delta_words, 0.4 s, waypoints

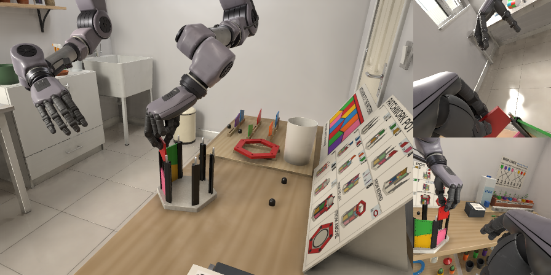R -324 243 654, 46 89 -1, 43 -24 -87, 96, tips 15 -12 123, 26 105 124, 5 106 125, -16 106 122, -40 102 103. L -99 260 581, -7 100 -1, 94 7 32, 0, tips 14 -40 124, 21 -54 126, 5 -53 125, -12 -43 55, -28 -40 51. Base. Camera 426, 1 39 92, 100 -2 0

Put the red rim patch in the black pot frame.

R right 0t500500500i500500500m500500500r500500500 L down 7t501482493i499508497m500509495r500500500l500500500
